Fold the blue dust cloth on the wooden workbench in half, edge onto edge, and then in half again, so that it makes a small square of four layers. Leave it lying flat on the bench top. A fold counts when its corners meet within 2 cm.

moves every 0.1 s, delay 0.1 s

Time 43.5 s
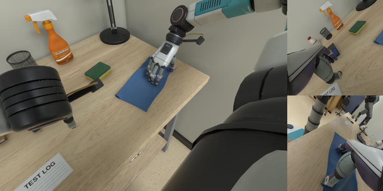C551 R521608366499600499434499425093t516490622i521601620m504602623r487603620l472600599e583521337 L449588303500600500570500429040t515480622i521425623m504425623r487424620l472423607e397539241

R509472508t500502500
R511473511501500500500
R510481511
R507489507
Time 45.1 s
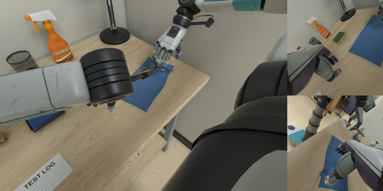C551 R526596371499600500434499425093t516492622i521601620m504602623r487603620l472600599e588525334 L477590318500600499560500420021t515471622i521435623m504435623r487434620l472432607e418541263

L536507519501505500500t500499500i499500500m500500501
L536510519500506499500t500498500i500501500m500501500e531514515
L535513518500506499500t501495499i500503500m500502500e530520511
L532518517501505500500t500501501i500499500m499500500e530526507
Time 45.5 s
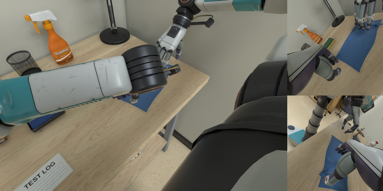C551 R526596371499600500434499425093t516492622i521601620m504602623r487603620l472600599e588525334 L493595327500600499553499415016t515467621i521437623m504436623r487434620l472432607e431547270

L528522515501505500500m500499500e529533502
L520526510501505500500e522536495
L511526505501505500500e513534490
L504521501501504500500e505526490
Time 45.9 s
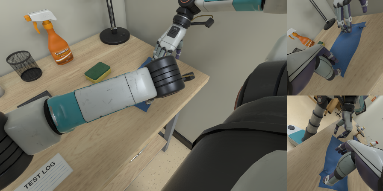C551 R526596371499600500434499425093t516492622i521601620m504602623r487603620l472600599e588525334 L502606332500600500546500411019t515469622i521435623m504435623r487434620l472432607e442561269

L500515500501503500500e501517492
hold
L500502499
L500500499
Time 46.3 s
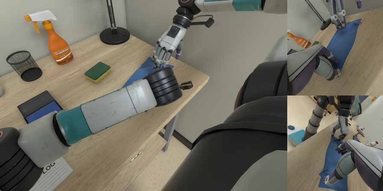C551 R526596371499600500434499425093t516492622i521601620m504602623r487603620l472600599e588525334 L502610332500600500544500410020t515469622i521435623m504435623r487434620l472432607e442565267

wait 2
L500500500
L500501499
L500501499
hold
L500501500t500501500
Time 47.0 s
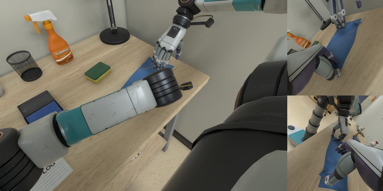C551 R526596371499600500434499425093t516492622i521601620m504602623r487603620l472600599e588525334 L502610332500600500544500410019t515469622i521435623m504435623r487434620l472432607e442566267

L500502500
hold
Lt500502500
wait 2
L499501499
L497501497500502500500
L493501495500503500500
L488502493500504500500t499502501
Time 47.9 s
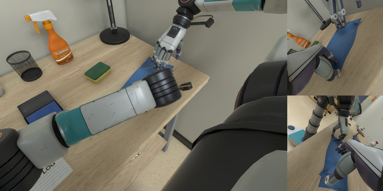C551 R526596371499600500434499425093t516492622i521601620m504602623r487603620l472600599e588525334 L502610331500600500542500409020t516470621i521435623m504435623r487434620l472432607e440566266

L485501490500505500500
L483501488499506500500
L481502487499506500500
L481502487500505500500t498502501
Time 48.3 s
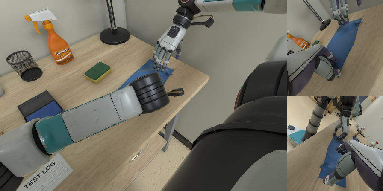C551 R526596371499600500434499425093t516492622i521601620m504602623r487603620l472600599e588525334 L495610327500600500535500406020t516470622i521435623m504435623r487434620l472432607e431566261

L481502488500505500500
L481502488500506500500
L481502487500506500500
L482502488500505500500
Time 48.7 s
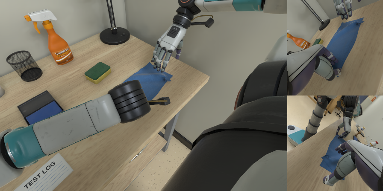C551 R526596371499600500434499425093t516492622i521601620m504602623r487603620l472600599e588525334 L487610322500600500527500404019t516469622i521435623m504435623r487434620l472432607e421566255

L484502489499505500500t498504502m499500501
L487502492499505501500
L491502494500503501500
L496503496500502500500t498504501
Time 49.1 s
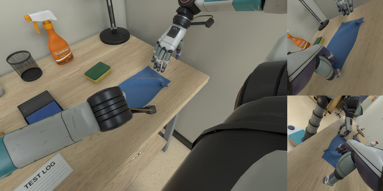C551 R526596371499600500434499425093t516492622i521601620m504602623r487603620l472600599e588525334 L481610319500600500520500402019t515469623i521435623m503435623r487434620l472432607e415565250

L498503498m501500500
hold
Lt498505500m501500499
Rt499501500i500499500m500498500r500499500l500499501
R498499495500501500500t499505500i500495501m500495500r500496500l500496502
